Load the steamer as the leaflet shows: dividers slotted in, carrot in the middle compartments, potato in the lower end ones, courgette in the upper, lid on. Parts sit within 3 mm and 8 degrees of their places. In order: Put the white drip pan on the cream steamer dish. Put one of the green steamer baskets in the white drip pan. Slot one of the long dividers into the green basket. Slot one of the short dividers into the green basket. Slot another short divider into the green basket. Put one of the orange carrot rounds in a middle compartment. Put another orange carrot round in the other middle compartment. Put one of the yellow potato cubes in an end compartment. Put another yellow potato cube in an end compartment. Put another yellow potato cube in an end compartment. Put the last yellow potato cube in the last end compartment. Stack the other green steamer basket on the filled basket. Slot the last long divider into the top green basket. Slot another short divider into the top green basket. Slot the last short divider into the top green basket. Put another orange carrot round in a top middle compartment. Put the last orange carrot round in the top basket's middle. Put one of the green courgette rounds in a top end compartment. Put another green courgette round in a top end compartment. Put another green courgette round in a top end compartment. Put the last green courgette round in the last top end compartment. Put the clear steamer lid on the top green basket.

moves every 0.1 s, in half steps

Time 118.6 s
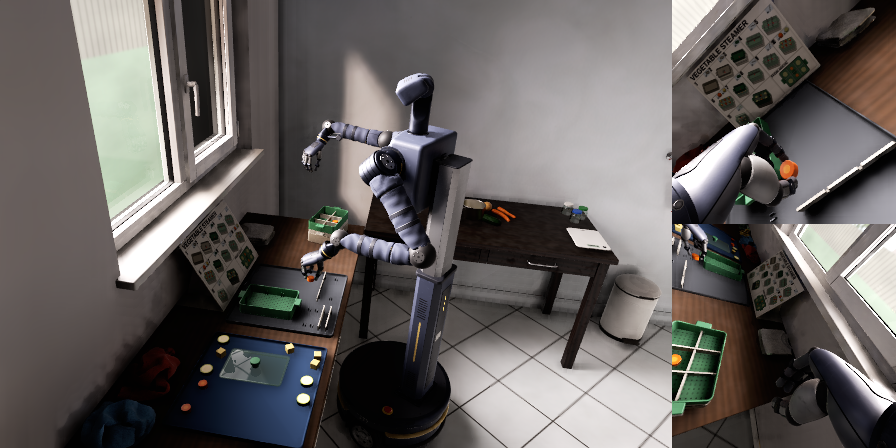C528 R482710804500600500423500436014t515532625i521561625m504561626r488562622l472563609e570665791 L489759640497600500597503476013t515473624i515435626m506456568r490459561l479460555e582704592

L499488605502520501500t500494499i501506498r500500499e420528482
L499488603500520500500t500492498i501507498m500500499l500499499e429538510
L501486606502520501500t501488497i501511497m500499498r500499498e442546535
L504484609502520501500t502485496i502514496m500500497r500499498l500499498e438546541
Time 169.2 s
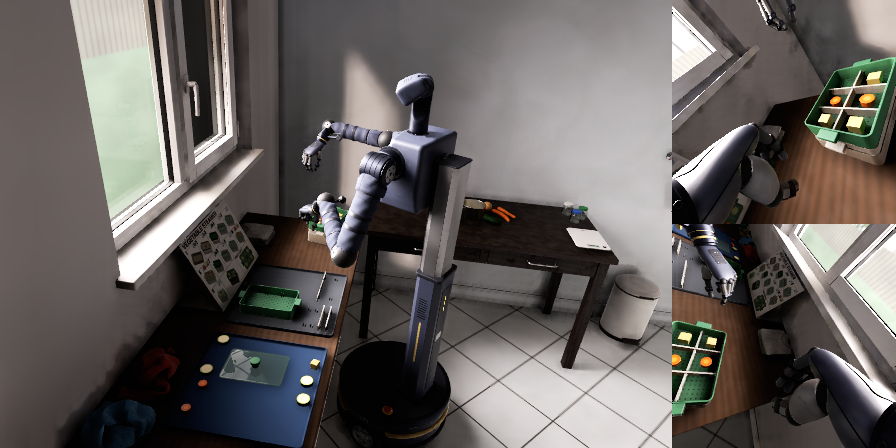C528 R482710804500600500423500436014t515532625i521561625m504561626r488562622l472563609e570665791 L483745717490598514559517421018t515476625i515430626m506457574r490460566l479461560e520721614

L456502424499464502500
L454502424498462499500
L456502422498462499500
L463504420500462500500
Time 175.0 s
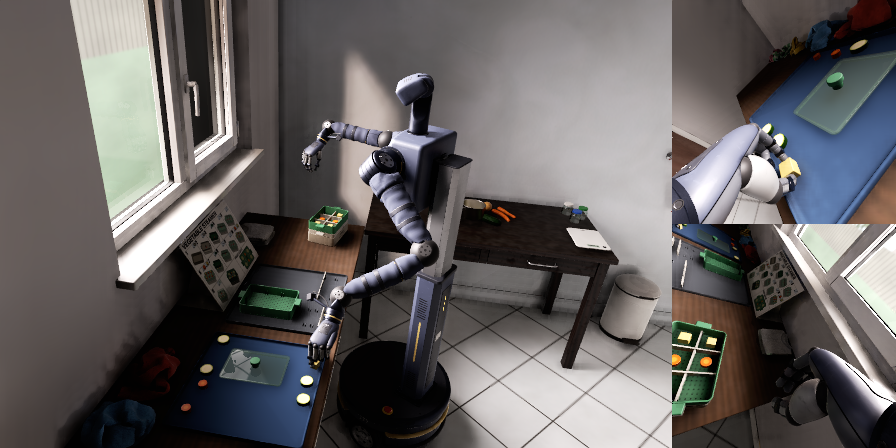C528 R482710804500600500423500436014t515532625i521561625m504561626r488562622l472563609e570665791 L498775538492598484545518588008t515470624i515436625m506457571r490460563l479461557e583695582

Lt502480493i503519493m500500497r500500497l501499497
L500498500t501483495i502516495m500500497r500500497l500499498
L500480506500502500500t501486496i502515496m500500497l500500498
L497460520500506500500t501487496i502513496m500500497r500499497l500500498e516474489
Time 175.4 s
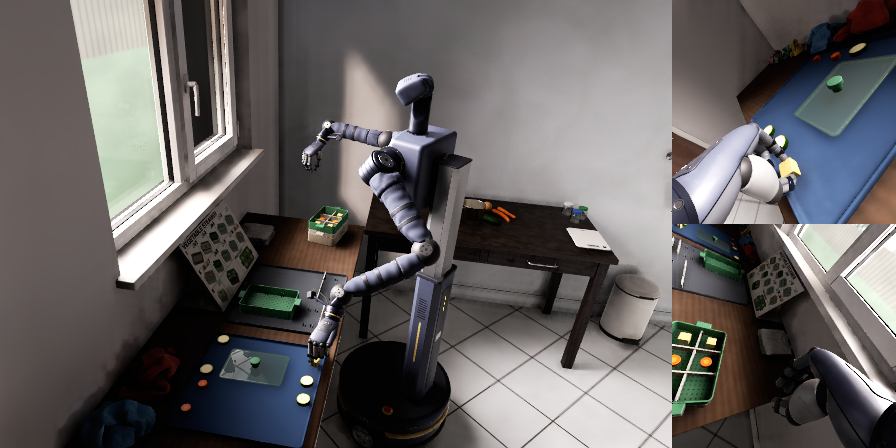C528 R482710804500600500423500436014t515532625i521561625m504561626r488562622l472563609e570665791 L497772539492598484546518587009t515470624i515436625m507457567r490460560l479460554e584694582

L491458554500516500500t501489497i502512497m500500497r500499497l500499498e521474492
L484468587500526500500t501491498i502509498m500500497l500499498e522482503
L480478605500532500500t500493498i501507498r500499498e520490509
L479482607500534500500t501494498i501506498m500499499l500499499e515494507
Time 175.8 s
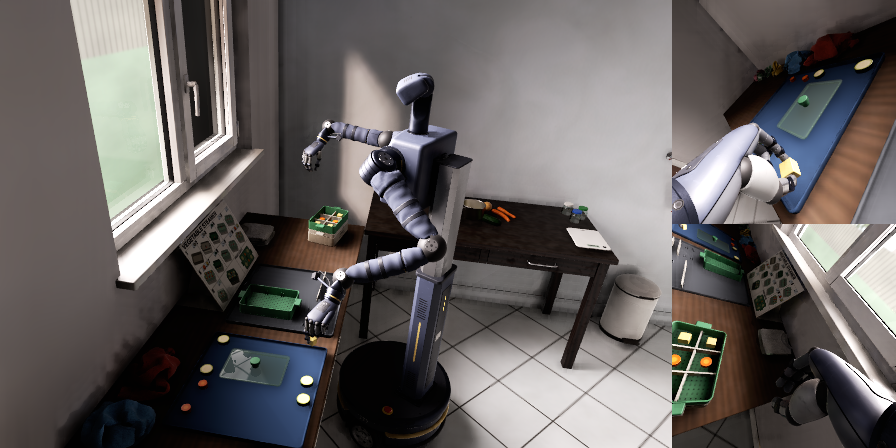C528 R482710804500600500423500436014t515532625i521561625m504561626r488562622l472563609e570665791 L494766558489598485563518576009t515470624i515436625m507457564r490459557l479459552e588690582

L478480604502532501500t500495499i500505499m500499500r500499500l500499500e509496503
L478480604502532501500t501494499m500499502r500499501l500500501e504496499
L480480605502534501500t501490498i501509498e499498497
L480482605500534500500t501487496i502513496m500499500e493502496
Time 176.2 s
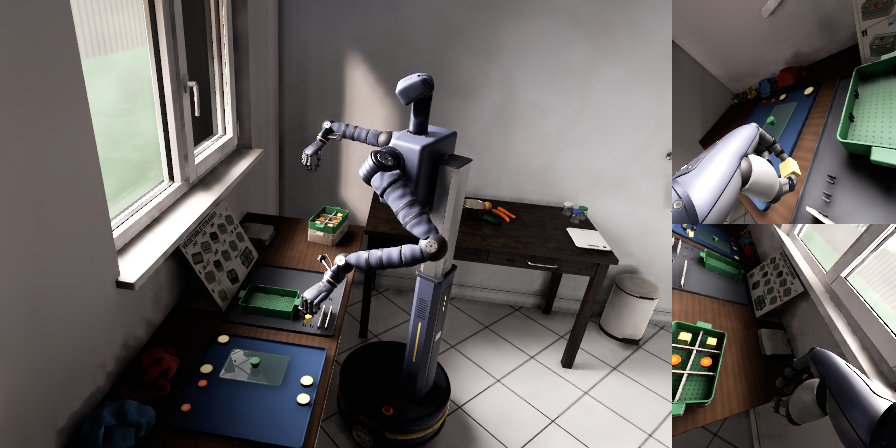C528 R482710804500600500423500436014t515532625i521561625m504561626r488562622l472563609e570665791 L489762578486598489578518561010t515470624i515435626m507456565r490458558l478459552e589690582

L478484604500534500500t501490497i502510497m500500498r499499499l500500499e484508492
L475484606502532501500t500493498i501508498e477514492
L474482605502532501500i501507498m500500499e470516490
L477480602500534500500t501491498i501509498
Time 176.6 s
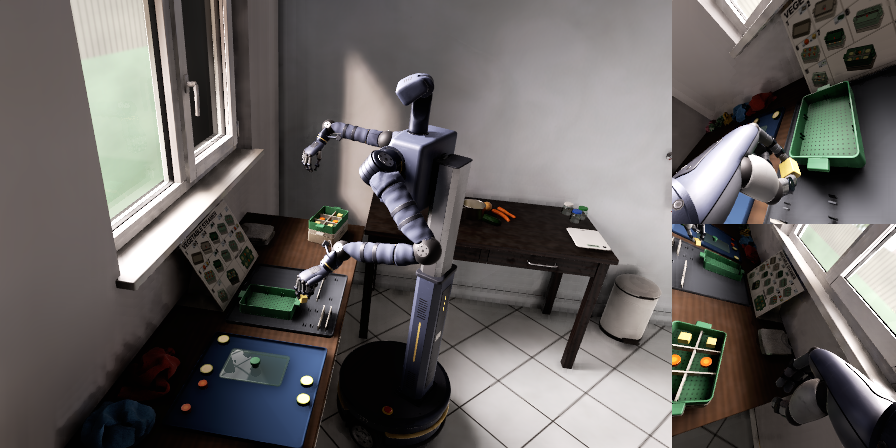C528 R482710804500600500423500436014t515532625i521561625m504561626r488562622l472563609e570665791 L483757605483598493591518536010t515470624i515436625m507455564r490457557l478459552e584693581

L479480602500534500500t501490498r500500499l501499500
L482480604503532499500t501490497m500500499
L481480608503532499500t501491498l500499499e445530494
L479480609500534500500t501493498i501507498e434534497
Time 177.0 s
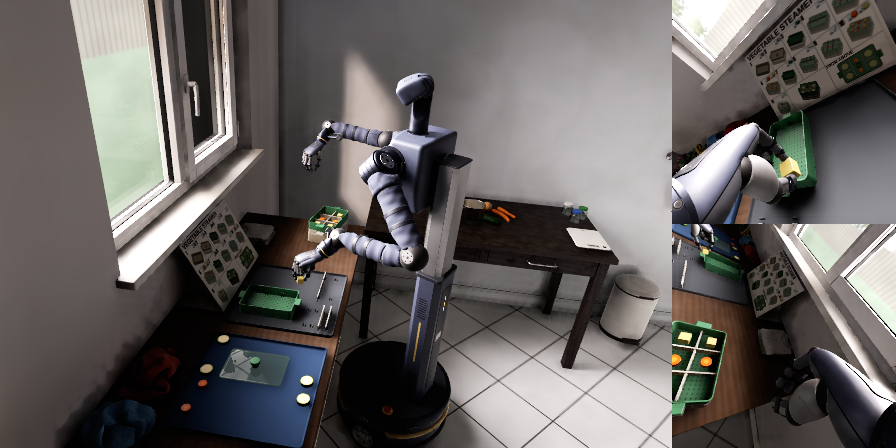C528 R482710804500600500423500436014t515532625i521561625m504561626r488562622l472563609e570665791 L479753625483598497597518516010t515470624i515435626m507455563r490457556l478458551e574699580

L477480606500534500500t501495499i501506499m500500501l500501500e429536504
L478482604502534501500i500505499m500500502r500501501l501501502e427536511
L480482605502534501500t500496499m500500503r500501502e423536517
L480482605501532498500i500504499m500501503r500501503l501501503e418538523
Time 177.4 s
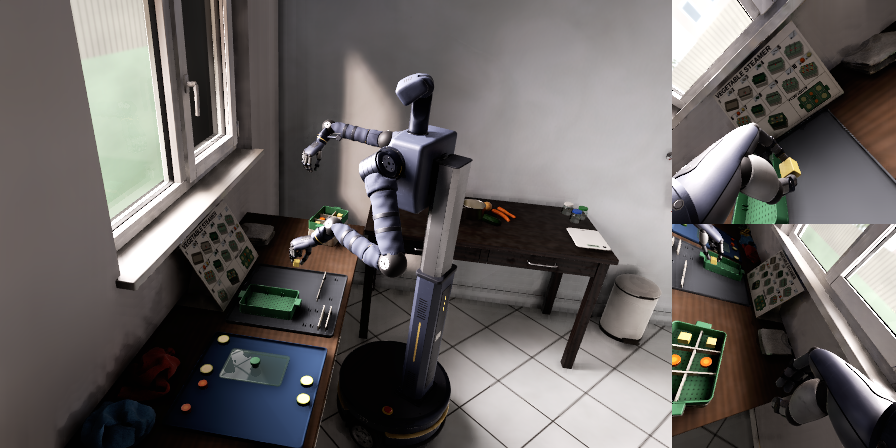C528 R482710804500600500423500436014t515532625i521561625m504561626r488562622l472563609e570665791 L474749652482598502598518487010t515470624i515435626m507456565r490458558l478459552e558707582

L482484604501532498500t500497499m500501503r500501503e417534529
L483484602500534500500i501503499m500501503r500501503l501501502e420528532
L487486601502536501500m500500503l500500502e423524535
L496486602503538499500t500494499i501505499
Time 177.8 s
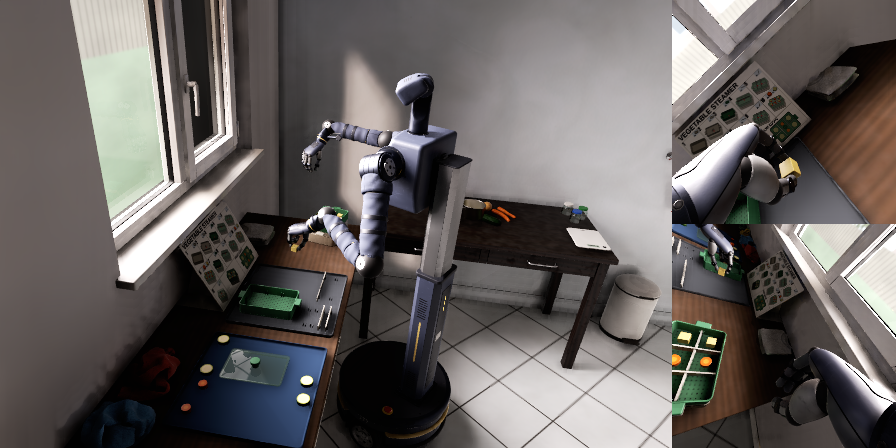C528 R482710804500600500423500436014t515532625i521561625m504561626r488562622l472563609e570665791 L471746675483598506591518462010t515471624i515435625m507457568r490459561l479460555e540714590

L505490601501538498500t501491498i501509498m500499500r500500499l500499500
L513492601500538500500t501486496i502514496m500499498r500499498l500499498
L520496597502538501500m500500497r500499497
L526500593503538499500t501488497i501512496m500500497l500499498
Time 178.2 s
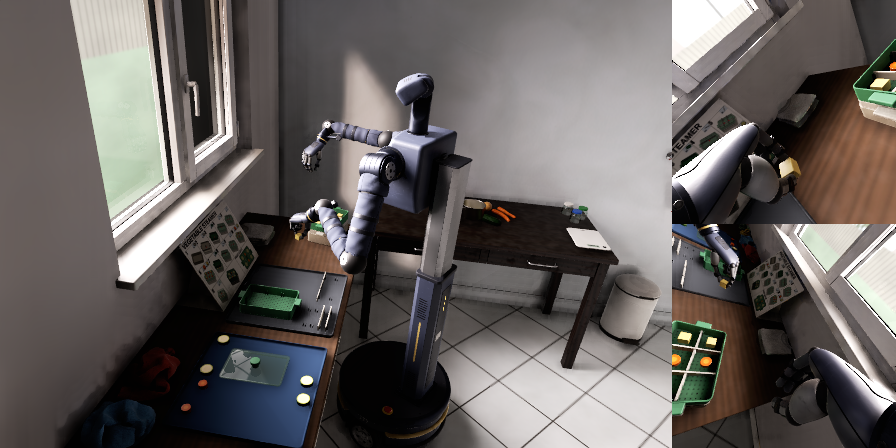C528 R482710804500600500423500436014t515532625i521561625m504561626r488562622l472563609e570665791 L474744697486598510576517437009t515470624i516436625m507456566r490458559l478459554e527718601

L529500590503538499500t501490498i501511497m500500497r500499497l500499498
L530498588503538499500i501510497
L530498588503538499500t501490498i501509498m500499498l500500498
L530498588501538498500t501491498i501508498
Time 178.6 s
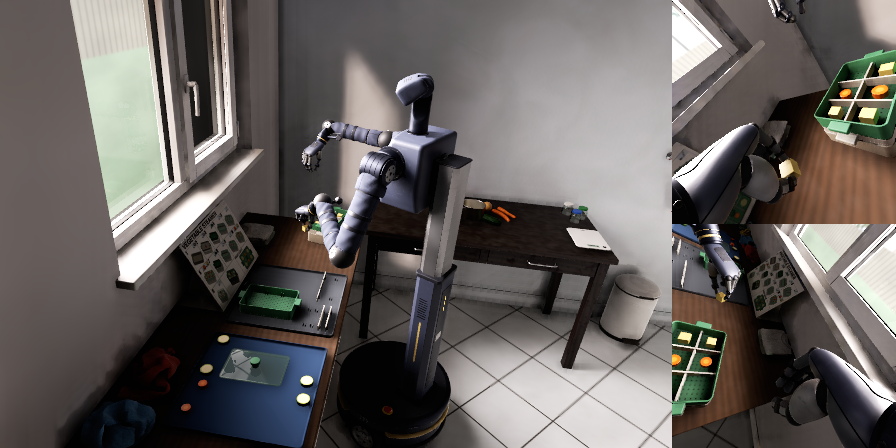C528 R482710804500600500423500436014t515532625i521561625m504561626r488562622l472563609e570665791 L480744716490599514555517418010t515470625i515436625m507455564r490457557l478458551e517719612

L529500590501538498500t501493498i501506498l501500500
L531500590503538499500t501495499i501505499m500500501r500500501l501501501
L531500590503538499500t500496499i500504499m499501503r500501502l501501502
L531498590503538499500t500494499i500505499m499501504r500501503l501501503
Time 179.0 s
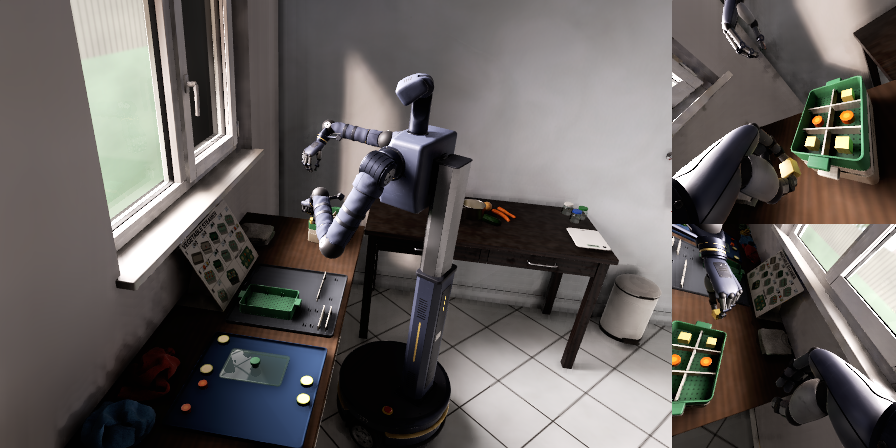C528 R482710804500600500423500436014t515532625i521561625m504561626r488562622l472563609e570665791 L486744734494599516532517407010t515470625i515435625m507455564r490458557l478459552e508718626

L532498589501536498500i501506499
L532498589501536498500t500495499l500500501
L534498589503538499500i501505499
L534498587503538499500t500497499i500504499m500500501r500500501
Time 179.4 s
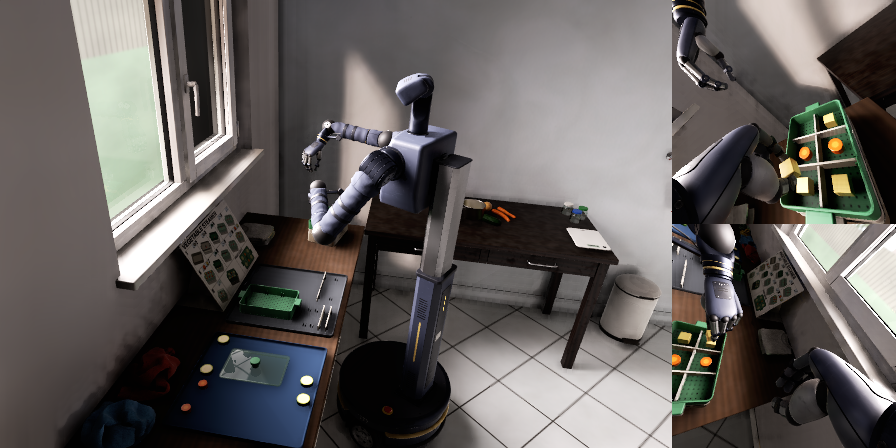C528 R482710804500600500423500436014t515532625i521561625m504561626r488562622l472563609e570665791 L494744756499599517501517401010t515470625i515435626m506456567r490458560l478459554e501714644

L532498587501538498500m500500502l501501501
L530498588503538499500t500498499i500503499m500500503r500501502l501501502
L528500587503536499500r500501502
L526502580501532498500t501496499i501504499m500500502l500500502
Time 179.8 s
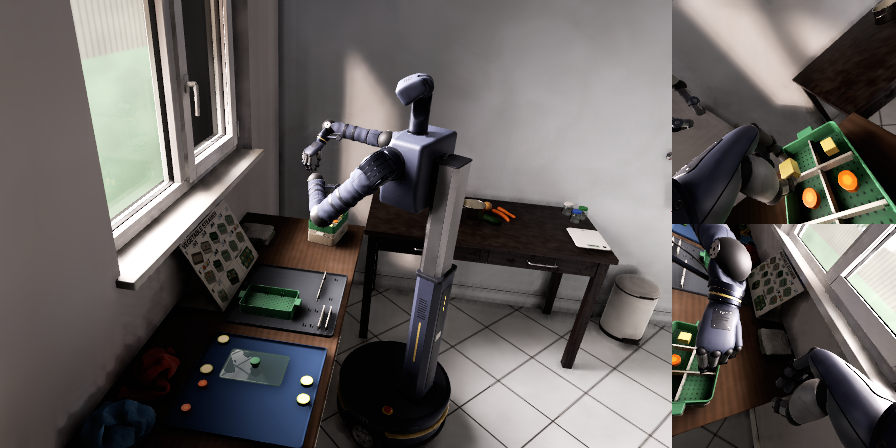C528 R482710804500600500423500436014t515532625i521561625m504561626r488562622l472563609e570665791 L500744775504599516474517405011t515471624i515435625m506456570r490459562l479460556e497706663

L520508559501524498500t501492498i501508498m501500500l500499500
L515512537502514501500t502487497i502512497m500500498r500499498l500499498
L507508517502506501500t501484496i502515496m500500497r500500497
Lm500500497
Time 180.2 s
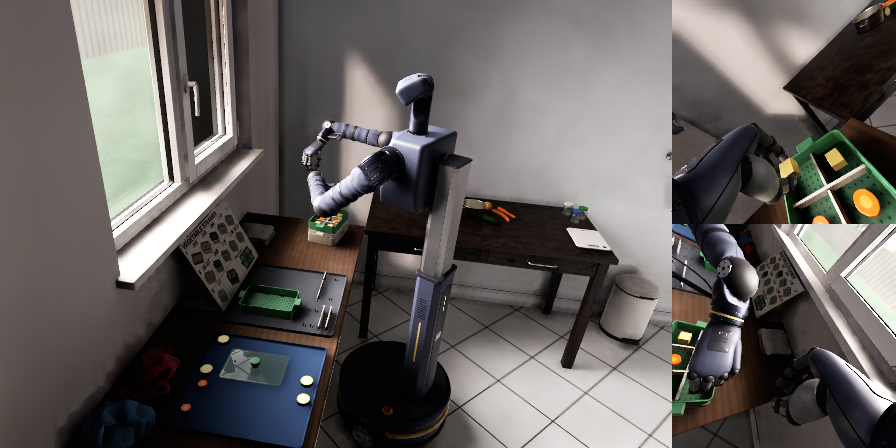C528 R482710804500600500423500436014t515532625i521561625m504561626r488562622l472563609e570665791 L502746782506599516465517408009t515470624i515436625m506456568r490459560l479459554e500701675

L500500500t501487496i502513496m500500497r500499497l500499498
Lt501490497i501510497m500500497r500499497l500499498
L502500501t501493498i501508498
Lt501495499i500506499m500499499r499499499
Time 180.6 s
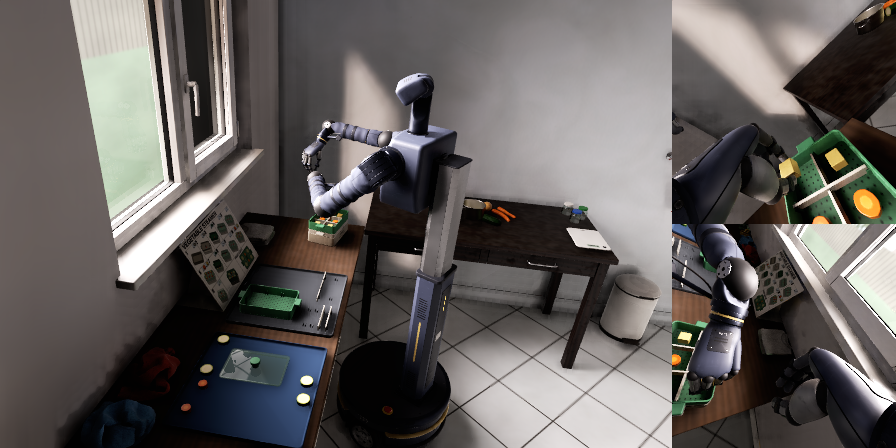C528 R482710804500600500423500436014t515532625i521561625m504561626r488562622l472563609e570665791 L502746782506599516465517408009t515470624i515436625m507456565r490458557l478458552e500701675

Li501505499m500499501r499500501
Lt501495499i501505499l501501501
Lt500496499i500504499m500500503r500501502l501501502
Lt500497499i500503499m500501503r500501503l501501502
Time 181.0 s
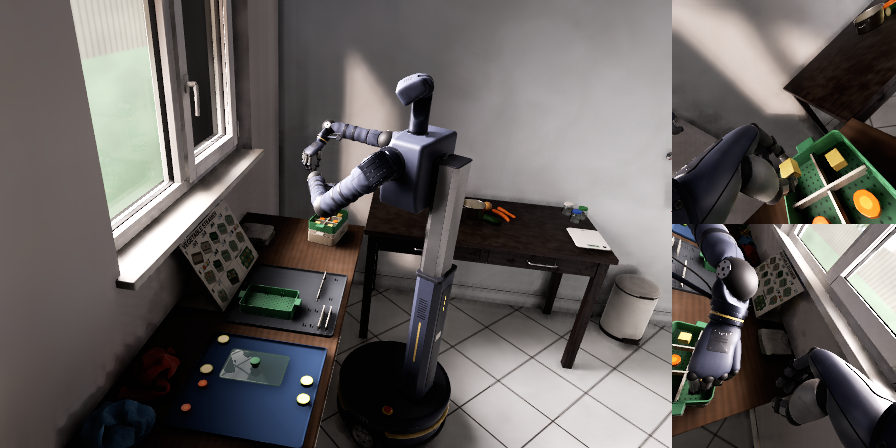C528 R482710804500600500423500436014t515532625i521561625m504561626r488562622l472563609e570665791 L502746782506599516465517408010t515471625i515435626m507456566r490459559l479459554e500701675

L500502500500502500500t500498499i500502499m500501504l500501503
L501514498r500500503
L501526496501502498500t501494499i501505499e500500500
L501534498t501489498i502510498m500499500r500499500e496496501
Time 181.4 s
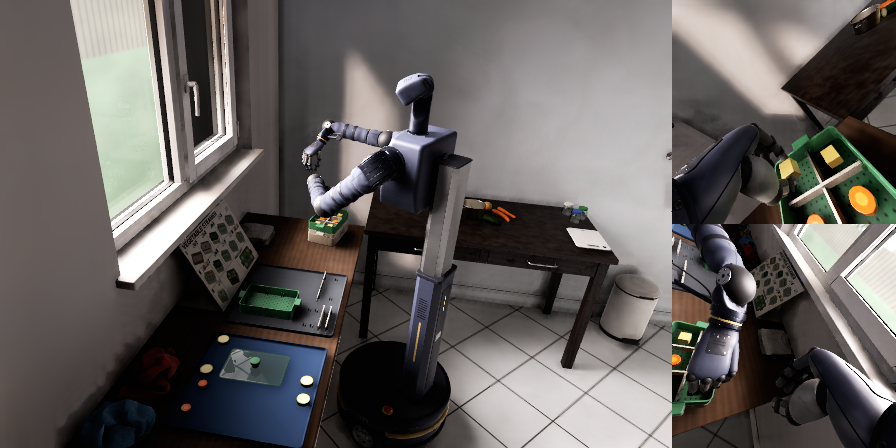C528 R482710804500600500423500436014t515532625i521561625m504561626r488562622l472563609e570665791 L503750782507598516464518409010t515471624i515435625m507457569r490459562l478460556e500701675

L498532499t501483495i502516495m500499498r500499498l501499498e499496504
L500526500t502481494i503519494m500500497r500500497e503498505
L502520501t501485496i502516495m500500497r500499497l501499498e501496504
L501510503t501488497i502513496m500500497r500499497l500500498e497496503
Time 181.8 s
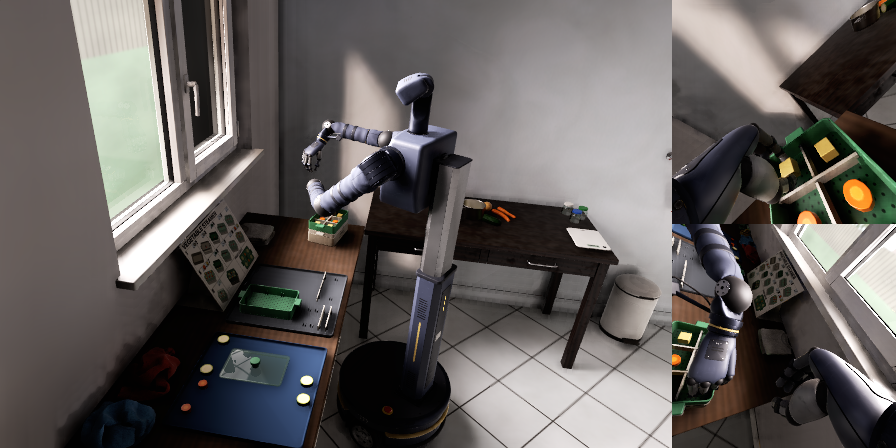C528 R482710804500600500423500436014t515532625i521561625m504561626r488562622l472563609e570665791 L503755782507598516464518409008t515469624i516436625m507456567r490458559l479459554e500700676

L500504500t501490497i501511497m500500497l500500498e493496502
Lt501492498i501509498m500499498r500499497
Lt501493498i501507498l500499499
Lt501494499i501506499r500500499
Lt500496499i500505499m500500502r500501502l500500501
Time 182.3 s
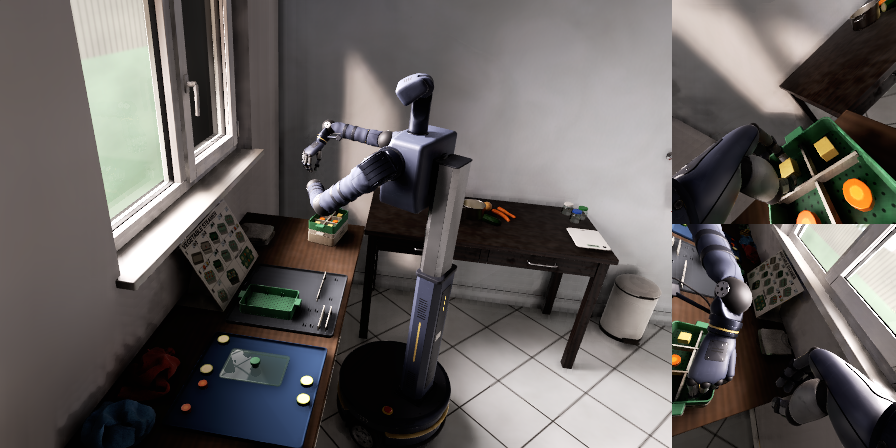C528 R482710804500600500423500436014t515532625i521561625m504561626r488562622l472563609e570665791 L502756782507598516464518409010t515470624i515436625m507455564r490457556l478458552e499699676

Li500504499m500501503r500501503l501501502
Lt500497499m500501504r500501503l501501503
Lt500498499i500503499m500500502l500500501
Lt500499500i500501500m500499499r500500499l500500499
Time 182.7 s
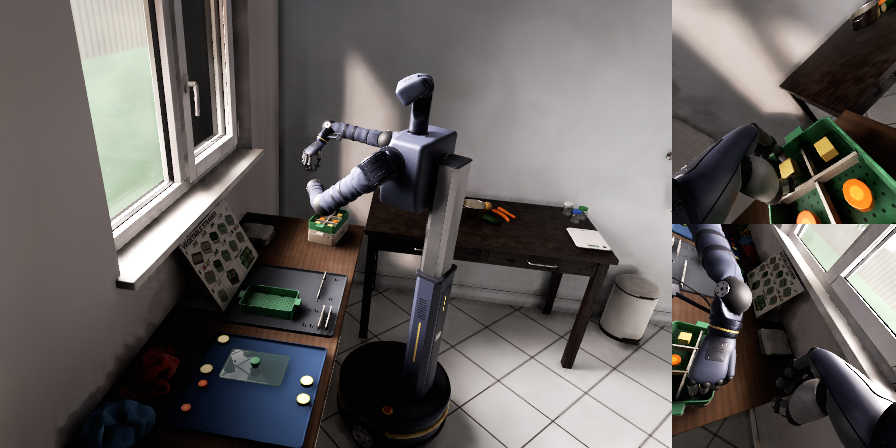C528 R482710804500600500423500436014t515532625i521561625m504561626r488562622l472563609e570665791 L502756782507598516464518409011t515471624i515435625m507456567r490458560l478459554e499699676

Lt500501500i500499500m500500498
L500500500t500502500i500498500m500500498l500500499
Lt500503500i500496500m500500499
Lt500504500i500495500
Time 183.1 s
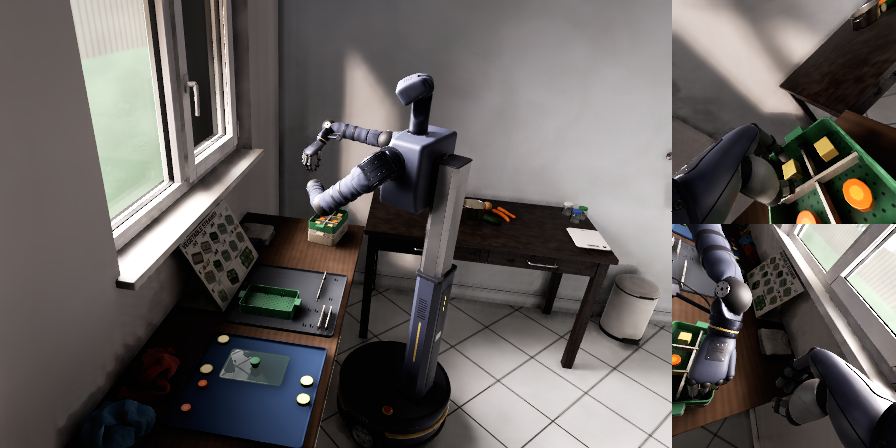C528 R482710804500600500423500436014t515532625i521561625m504561626r488562622l472563609e570665791 L503756782507598516464518409014t515473624i515432626m507456565r490458558l478459553e499699676

Lm500501503r500500502l500500502
Lt500504500i500499500m499500506l500500503
Lm499500506r500503504
Lm499500506r500503504l500500503
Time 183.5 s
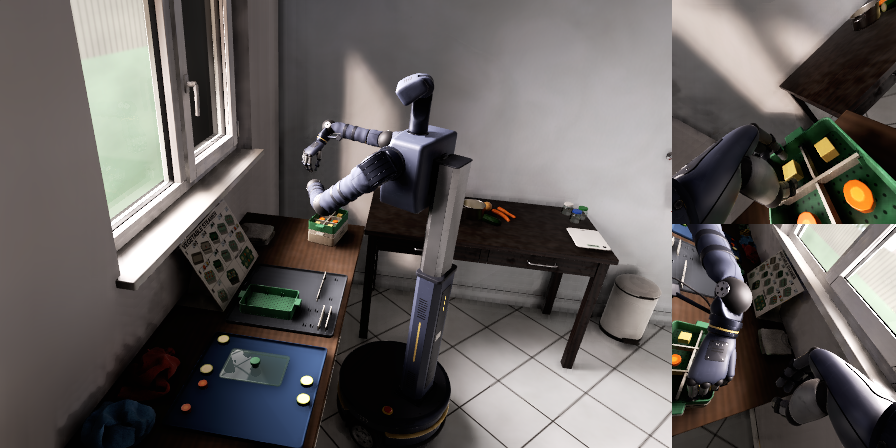C528 R482710804500600500423500436014t515532625i521561625m504561626r488562622l472563609e570665791 L503756782507598516464518409017t515475624i515430626m506456570r490459560l478459555e499699676

L501498498t500504500r500502504
L503482499m500500502
L501464496m500500502r500499503l501501503
L495450490t500500501r500499502
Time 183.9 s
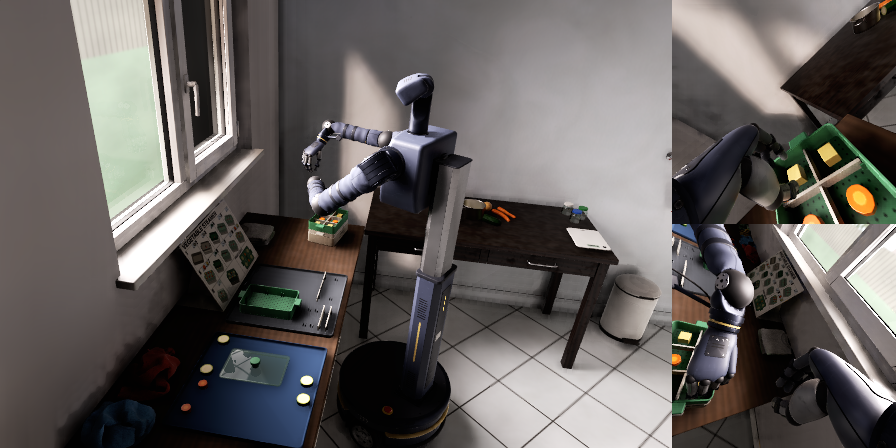C528 R482710804500600500423500436014t515532625i521561625m504561626r488562622l472563609e570665791 L503751781507598516464518409020t515478624i515430626m506457574r490461565l478460559e498699675

L490446480t500498500l501501502
L487450462
L485460449
L486472453
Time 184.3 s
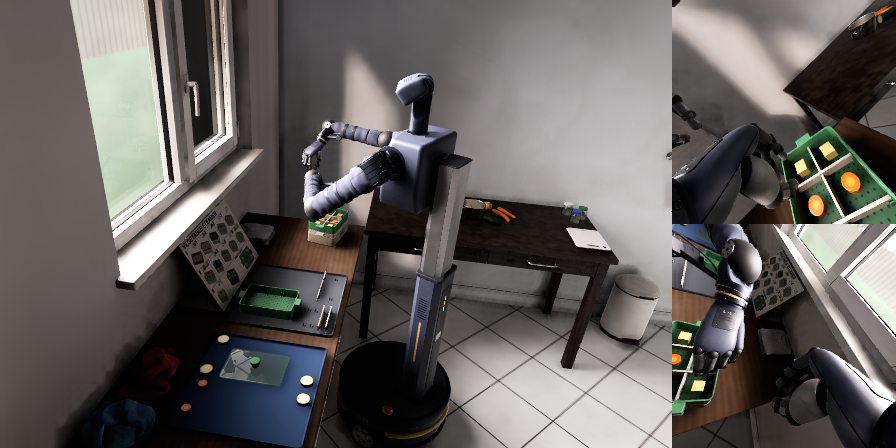C528 R482710804500600500423500436014t515532625i521561625m504561626r488562622l472563609e570665791 L500741773506598517464518409018t515476624i515430626m506457574r490460566l479461560e491699666

L489480469
L494490485
hold
hold
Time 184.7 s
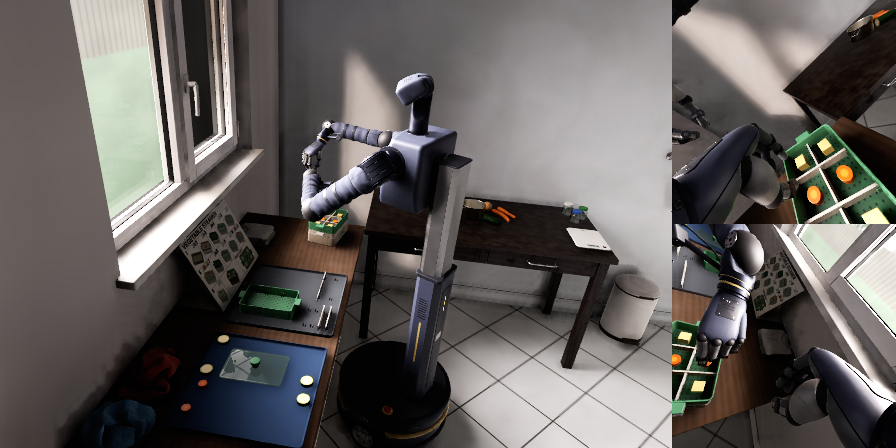C528 R482710804500600500423500436014t515532625i521561625m504561626r488562622l472563609e570665791 L499739770507598516464518409018t515476624i515430626m506457574r490460566l479461560e489699662

hold
hold
Lt500504501i500495501m500500504
Lt500515502i500486501m499495522
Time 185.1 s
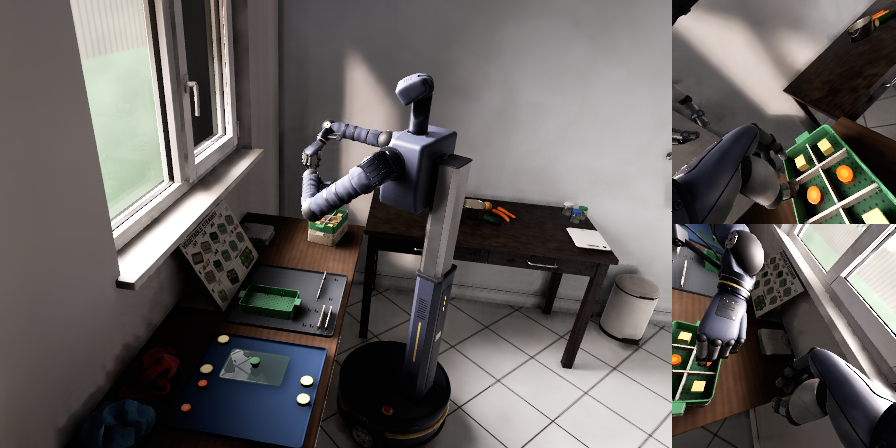C528 R482710804500600500423500436014t515532625i521561625m504561626r488562622l472563609e570665791 L499739770507598516464518409019t515477624i515429626m506457575r490460566l479461560e489699662

Lt500527501i503474501m498471544
Lt500529498i507471498m499447545
Lt500523497i506481498m500448529
Li506489497m502462508
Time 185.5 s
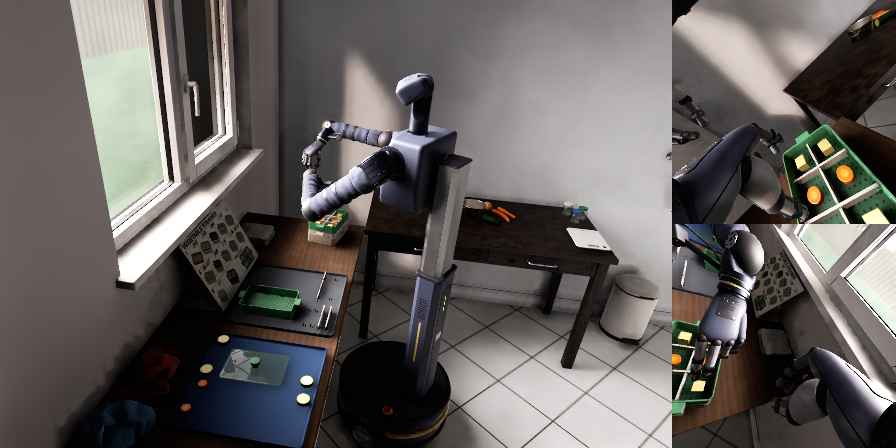C528 R482710804500600500423500436014t515532625i521561625m504561626r488562622l472563609e570665791 L499739770507598516464518409093t515509624i521397625m505406626r490460566l479461560e489699662

Lm502481500
hold
hold
Lm500499500
L498500493t500492501i500503500m500505500
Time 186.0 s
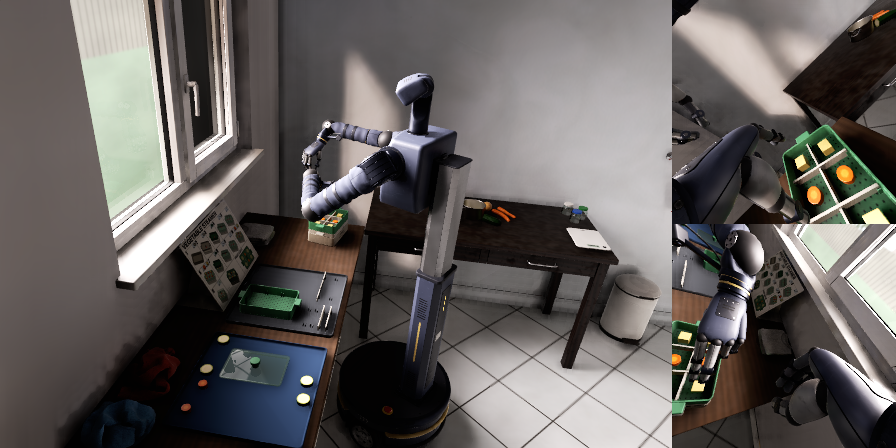C528 R482710804500600500423500436014t515532625i521561625m504561626r488562622l472563609e570665791 L499739770507598516464518409096t515512623i523397625m506393625r490460566l479461560e489699662

L489504465497500501500t500484501i500511500m500512500
L478508434492498504500t500485501m500512500
L470512412491496503500t500488500m500512500
L467512403491496503500t500487500i500508499m500512500e473496415
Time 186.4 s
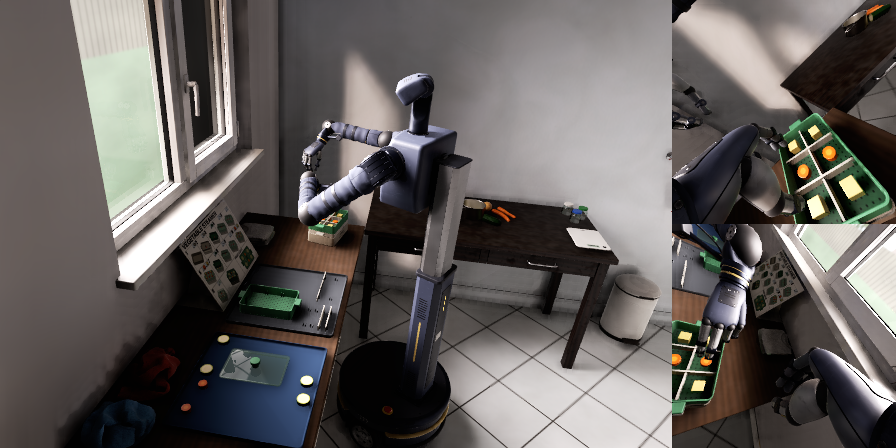C528 R482710804500600500423500436014t515532625i521561625m504561626r488562622l472563609e570665791 L495740760505599513464514408076t515497624i523408626m506405625r490460566l479461560e485700651

L464514398491496503500t500486500i500512500m500512500
L464516398489496503500t500487500i500512500m500512500
L466518398489494503500t500489500i500512500m500512500
L468518399488494504500t500491500i500512500m500512500
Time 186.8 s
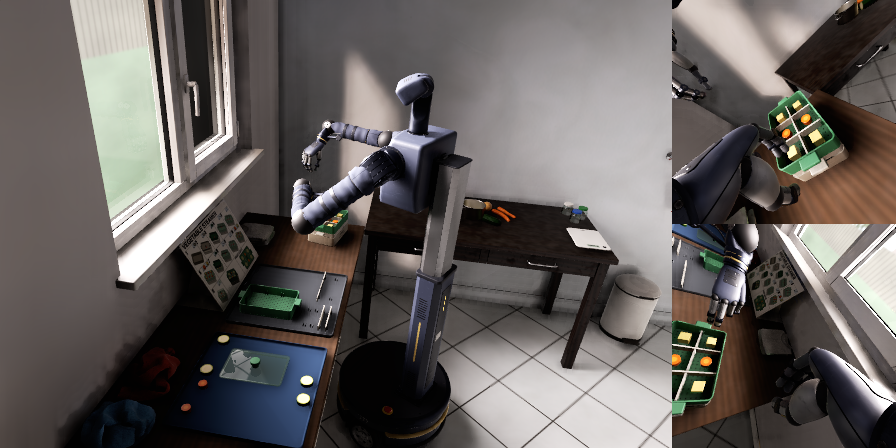C528 R482710804500600500423500436014t515532625i521561625m504561626r488562622l472563609e570665791 L487744734501600505468505405045t515481624i523421625m506421625r490460566l479461560e481698631

L469518397488496504500t500491500i500512500m500512500
L467518396489496503500t500491500i500512500m500512500
L466518398489496503500t500499500i500503500m500502500
L469518397489496503500t501491498i500505499m500505499r500499499l500500499
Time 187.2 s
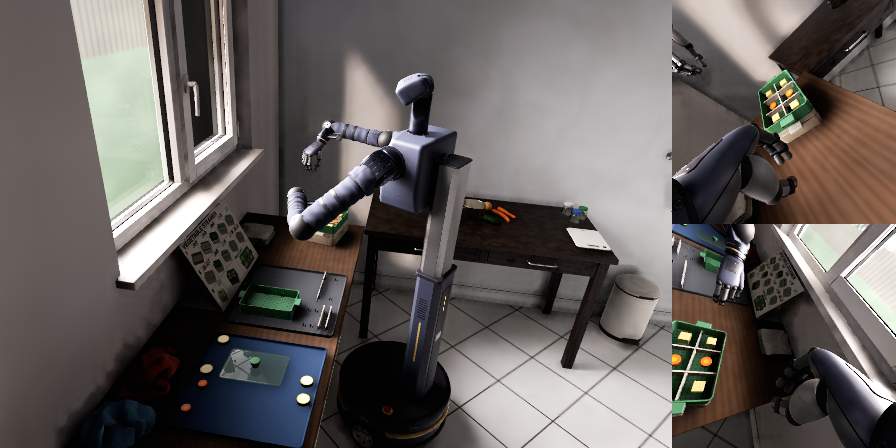C528 R482710804500600500423500436014t515532625i521561625m504561626r488562622l472563609e570665791 L479748711498600497472496404022t515471625i523435626m506434625r490460566l479461560e481693612

L469516397489496503500t500498500i500504500m500503500r500499500l500501500
L466514398489496503500t500496500m500505500
L466514398489496503500t500499500i500501500m500501500
L467516396489496503500t502483495i499508498m500508497r500500498l500499498
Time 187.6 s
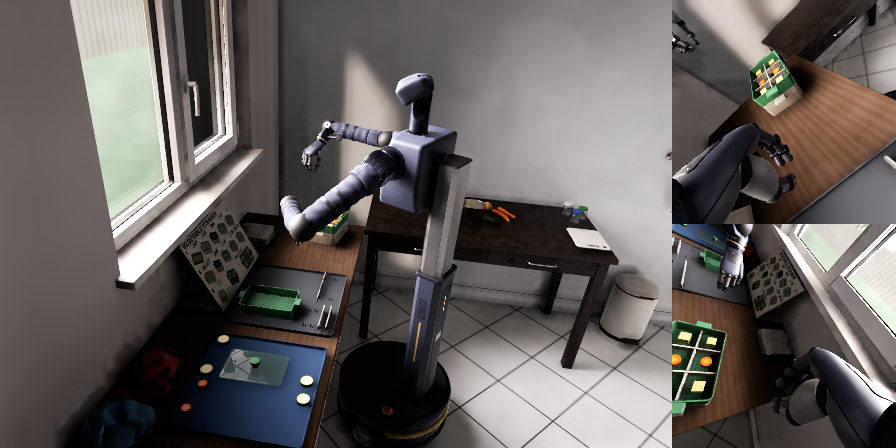C528 R482710804500600500423500436014t515532625i521561625m504561626r488562622l472563609e570665791 L472751688497599488475488404015t515468624i523438625m506438625r490459566l479461560e482684596

L465516396489496503500t500499500i500501500m500501500r500501500l500499500
L463514395489494503500t500494498i500504499m500504499r500500499l500499499
L464512398489494503500t499508503i501497501m500497502r500500501l500500501
L466512398489496503500
